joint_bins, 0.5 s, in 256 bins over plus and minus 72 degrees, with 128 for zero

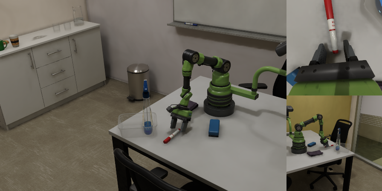R joints 10 58 120 -7 -29 8, 338 -43 30, 45 3 -89, 6 -100 0, 50. Camera 1471 820 960, -64 -62 -46, -67 74 -6

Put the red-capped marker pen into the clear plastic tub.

128 129 127 128 128 128 117
